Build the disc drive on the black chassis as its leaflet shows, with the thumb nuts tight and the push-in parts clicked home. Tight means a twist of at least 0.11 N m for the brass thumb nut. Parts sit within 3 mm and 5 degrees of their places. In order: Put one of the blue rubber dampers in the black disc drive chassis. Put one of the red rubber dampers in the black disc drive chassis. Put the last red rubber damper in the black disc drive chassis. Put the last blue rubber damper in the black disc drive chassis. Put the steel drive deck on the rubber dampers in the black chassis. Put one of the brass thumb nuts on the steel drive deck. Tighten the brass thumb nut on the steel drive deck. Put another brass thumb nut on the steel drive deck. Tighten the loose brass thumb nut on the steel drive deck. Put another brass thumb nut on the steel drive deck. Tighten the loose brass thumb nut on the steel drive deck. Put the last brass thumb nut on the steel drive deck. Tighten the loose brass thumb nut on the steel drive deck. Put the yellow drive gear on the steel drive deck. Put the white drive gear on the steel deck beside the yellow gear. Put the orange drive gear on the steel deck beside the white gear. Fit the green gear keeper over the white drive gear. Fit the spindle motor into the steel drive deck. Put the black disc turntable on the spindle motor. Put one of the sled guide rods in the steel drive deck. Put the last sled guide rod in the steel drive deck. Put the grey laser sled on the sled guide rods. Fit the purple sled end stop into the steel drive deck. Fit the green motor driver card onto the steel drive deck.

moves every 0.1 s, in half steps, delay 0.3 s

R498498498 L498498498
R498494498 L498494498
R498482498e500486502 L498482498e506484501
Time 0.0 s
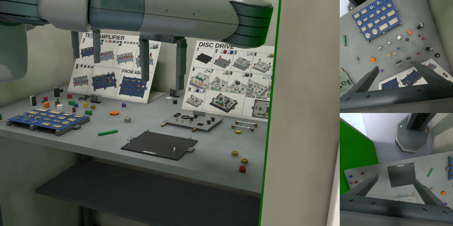C519 R497569534500600500427500569128e539515462 L418575658500600500427500569128e343540634

R498466498e500468502 L500464498e506466501
R498448498e500452502 L500446498e506450501
R498432496e500440502 L498430498e508440503
R498432496e500442502 L498432496e508440501
R500432498e500440502 L498432498e508440501
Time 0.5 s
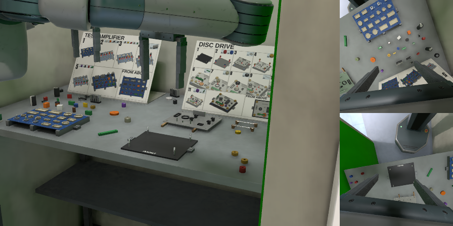C519 R496566534500600500427500569128e539511462 L418572658500600500427500569128e343536634

R500440498e500442502 L498440498e506442501
R500444500e500444502 L498444498e506444501
R498444498e500446502 L498444498e506446501
R498444498e500448502 L498444498e506446501
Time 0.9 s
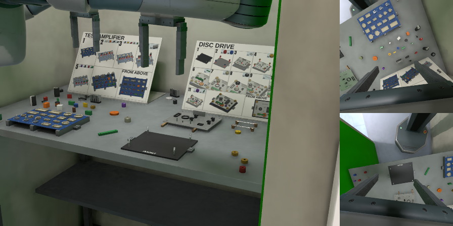C519 R496556534500600500427500569128e540504462 L418563658500600500427500569128e343529634

R498446498e500450502 L498446498e506446501
R498450498e500452502 L500450496e504448498
R500460498e498456500 L500458498e502452498
R500474498
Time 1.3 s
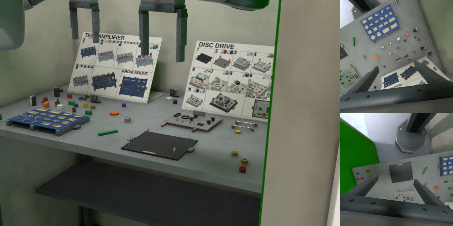C519 R496547534500600500427500569128e540493462 L418553658500600500427500569128e343518634

hold
hold
hold
B500500499
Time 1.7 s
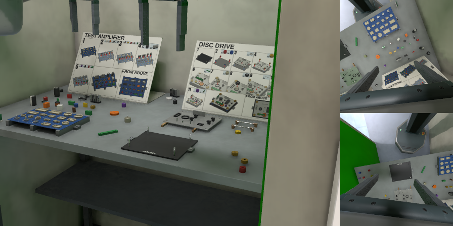C519 R497541534500600500427500569128e539487462 L418547658500600500427500569128e343513634

L498496496 B499501492
B498504479
B496507463
B494510448
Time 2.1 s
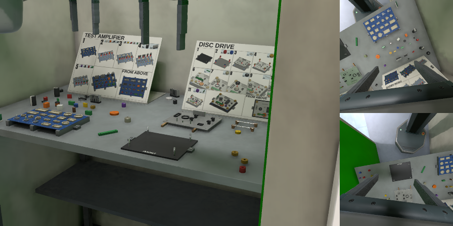C519 R497541534500600500428500569128e539487461 L419547658500600500428500569128e344512634

B493512437
B492514429
B492515425
B492515424
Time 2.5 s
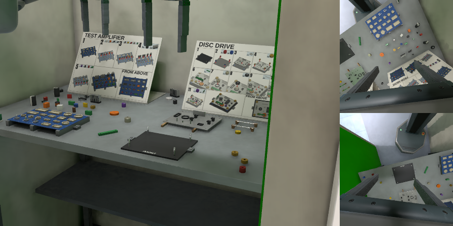C519 R499541521500600500436500577128e531487440 L435547653500600500436500577128e361512638

B493514428
B493512435
B494510446
B496507459
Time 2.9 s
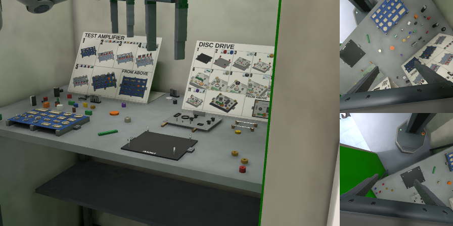C519 R498541496500600500453500589128e513487411 L464547639500600500453500589128e388512640

B498505474
hold
hold
hold
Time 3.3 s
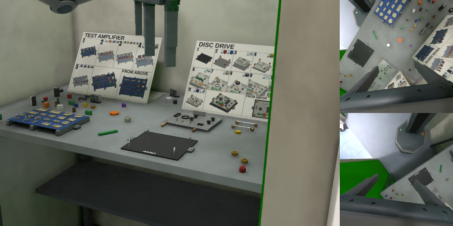C519 R495541481500600500466500594128e502487398 L480547627500600500466500594128e402512639

hold
hold
R498498504504502502460
R499500516508508505460 L498498498500500500460
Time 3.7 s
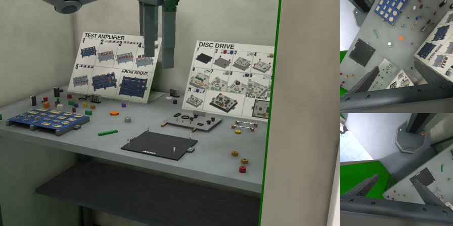C519 R495541480500600500467500595128e500487396 L483547625500600500467500595128e405512639

R498502540517518514460 L496496496500502500460
R494508562526530522460 L493494487500504500460e502488504
R487518581536544541460 L485492469500510500460e493474513
R474530590545556560475 L473490445500518500460e486462521
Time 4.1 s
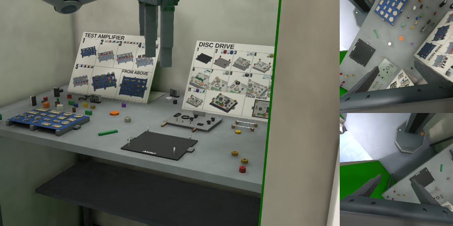C519 R495541480499600501468499595093e500487396 L482547625500600500467500595124e405512639

R458544583547562579500 L458490410500532500473e484446527
R444554565548564593500 L444490381500542500500e485430529
R430562544547558601500 L433494355500550500500e494416528
R419566525547554605500 L424496343498554500500e506416519
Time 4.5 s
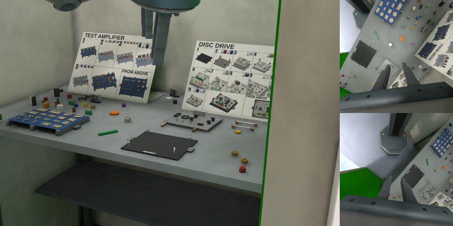C519 R493544493479595523495476597030e497497394 L480546620500600500473500596031e403507642

R411562508547548605500 L422500338498556502500e524444504
R408558496545544602500e386618428 L422502342496556502500e539476487
R409550484546542596500 L427510351496552502500
R412542476546540590500 L432520361498550502500
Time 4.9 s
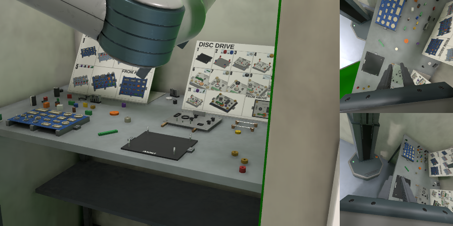C519 R482554501446564555541463583030e484517383 L471546599501600502499498600028e402495645

R417534466545540584500 L439532374498546502500e559512467
R423528459545540580500 L447544391498540502500e555512467
R428524453543542576500 L456552410498532502500e547518468
R433520446544544572500 L464560429498524502500
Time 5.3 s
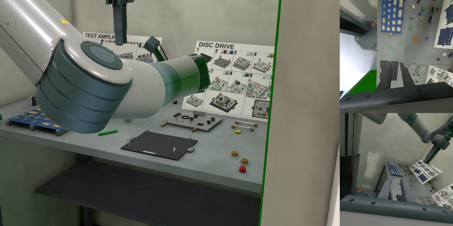C519 R469561499439522576571474565030e470530375 L461547579501600501524499597028e408495643

R437518438542548570500 L472568449498518502500
R442518431540550568500 L481572466498512500500
R445522423538556568500 L488578481500508500500
R448524413536560565500e311530481 L491584489
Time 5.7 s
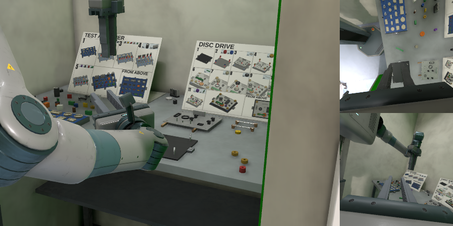C519 R458565492457480588590496543030e446544367 L454555563500600501542499591028e416498638

R448530403534566567500e304518487 L494588495
R446538389532572567500 L496590500
R442546380528574569500 L498590502
R444546389521568560500 L498584502
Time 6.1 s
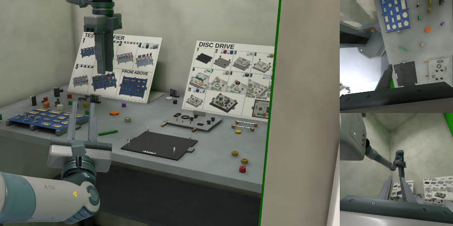C519 R448569479501450587595528515030e410552361 L452568558500600500548500588028e416508634

R450542407516556550500 L498576502
R463528437509538533500 L498562500
R477516464506522519500 L500546500
hold
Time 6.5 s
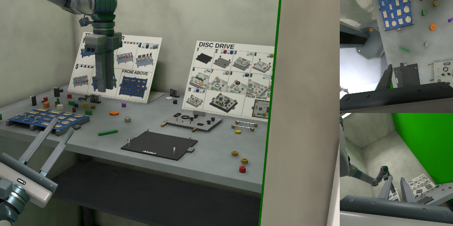C519 R441576463545448572582556489030e386550360 L452581558499600500548500588028e413514633

L500512500
hold
hold
hold
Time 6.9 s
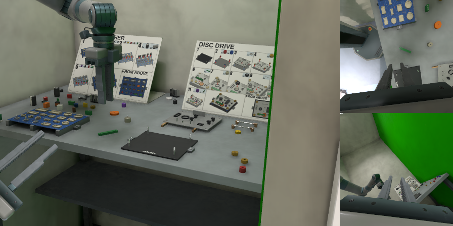C519 R436579455564453561570568479030e372548361 L452590559499600500548500588028e411519632

hold
hold
R498498500 L498498500
R496498500 L498496500
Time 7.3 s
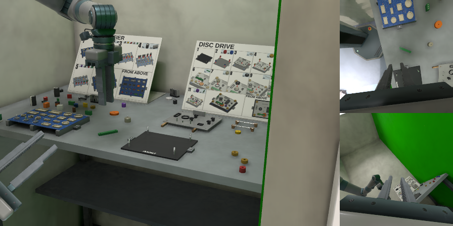C519 R436579455564453561570568479030e372548362 L452590558500600500548500588028e411519632

hold
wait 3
B501498500
B506491500
B512482500
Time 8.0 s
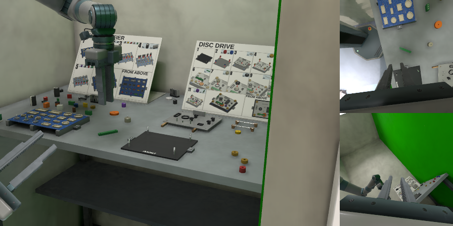C519 R436579455564453561570568479030e372547362 L452590558500600500548500588028e411519632

L502500496500500500500 B519472500
B524463500
R507502493500500502500 B530455500
R502500496 B533449500
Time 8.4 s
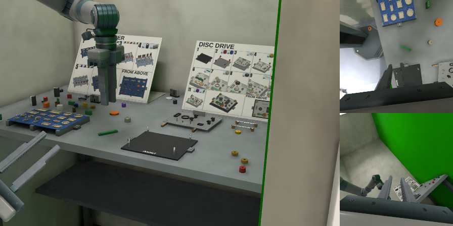C519 R439579452564453561570568479030e375548359 L455590556500600500548500588028e414519630

B536445501
R498498500 B538442501
B539441501
B538442500
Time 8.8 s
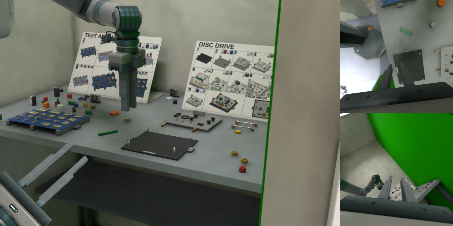C519 R458579438565454561569569479030e392547346 L474590541500600500548500588028e431519617

B537444500
B534449500
B530455501
B524463500
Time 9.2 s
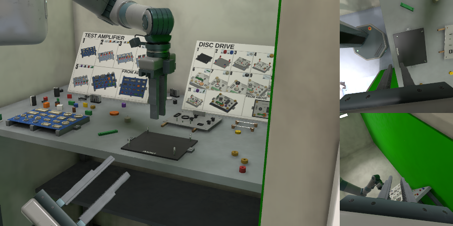C519 R484579418564454561569569479030e420547325 L499590522500600500547500588028e458519596

B519471500
L494498503 B512481500
B506490500
hold
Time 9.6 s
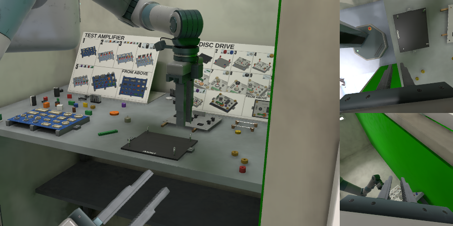C519 R499579406564454561569569479030e435547313 L515590510500600500547500588028e473519585

hold
hold
hold
hold
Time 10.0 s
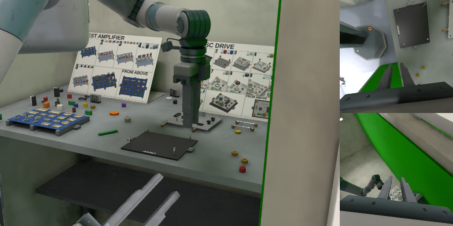C519 R501579405564454561570569479030e437547311 L516590509500600500547500588028e475519583

hold
hold
hold
hold
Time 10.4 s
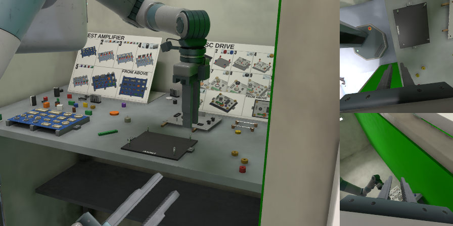C519 R501579405564454561569569479030e437547311 L517590509500600500547500588028e475519583

hold
hold
L496496502
L491492509
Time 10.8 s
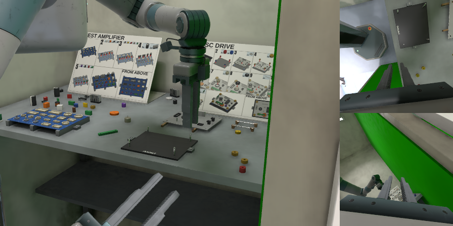C519 R501579405564454561569569479030e437547311 L516590509500600500547500588028e475519583

L478486524
L464482545
L444480569
L426482592
L412488611
L403494620
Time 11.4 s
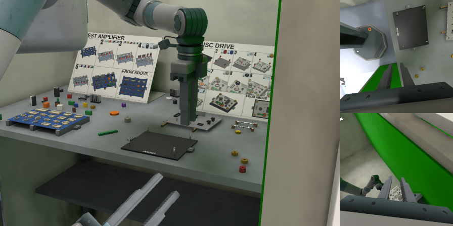C519 R501579405564454561569569479030e437547311 L514588512500600500547500588028e472517585

L400496626
L398498625
L400498628
L398498625
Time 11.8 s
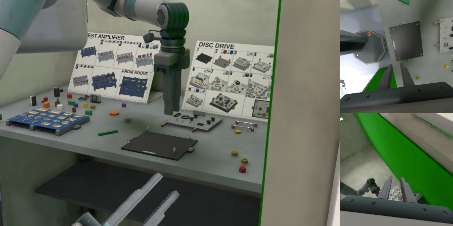C519 R501579405564454561569569479030e437547311 L500586530500600500547500588028e446507598

L398498625
L398498625
L398498625
L400498626
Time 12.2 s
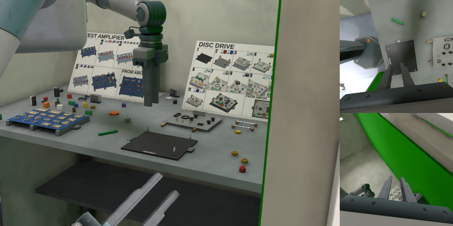C519 R501579405564454561569569479030e437547311 L485586550500600500547500588028e420494603

L400498628
L400496626
L400496626e400424469
L400496626
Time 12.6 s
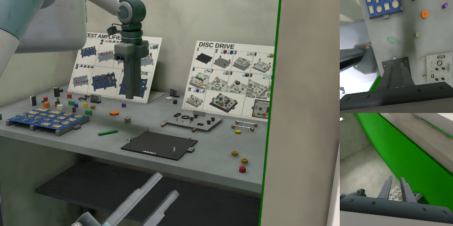C519 R501579405564454561570569479030e437547311 L469587570500600500547500588028e398480602

L400498626
L400498626
L400498628
L400498628
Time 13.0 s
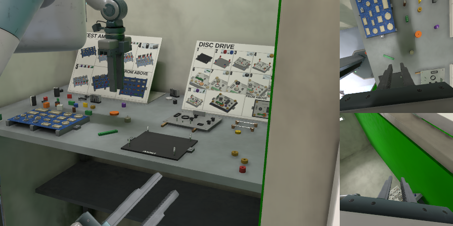C519 R501579405564454561569569479030e437547311 L455586587500600500547500588028e386471598

L400498628
L400498628e473484484
L400496626
L400496626
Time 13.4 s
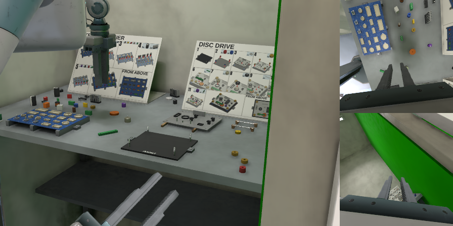C519 R501579405564454561570569479030e437547312 L440587607500600499547501588028e378463593

L401496624
L405500622
L414512611
L427526596
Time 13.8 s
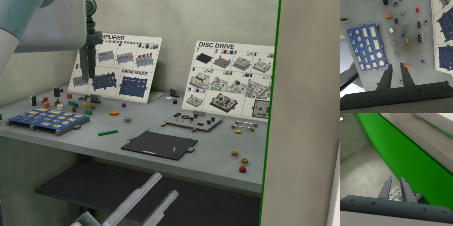C519 R501579405564454561570569479030e437547311 L422587630500600499547501588028e374461591

L446546569
L464560547
L480572524
L491576511
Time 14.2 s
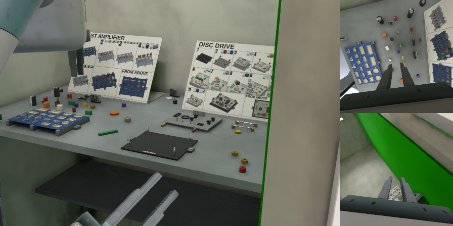C519 R501579405564454561570569479030e437547311 L410588645500600499547501588028e376464592

L498576504
L498570500
L500556498
L500540498
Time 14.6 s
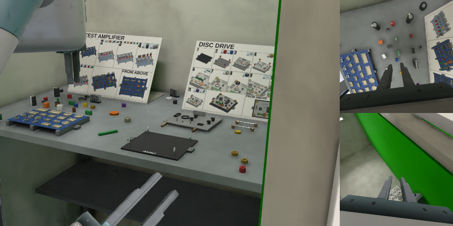C519 R501579405564454561569569479030e437547311 L405599652501600499547500588028e382471596

L500522498
L498510498
hold
hold
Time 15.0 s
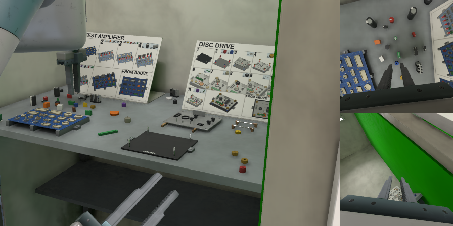C519 R501579405564454561569569479030e437547311 L405610652500600500547500588028e389478599

hold
hold
hold
hold
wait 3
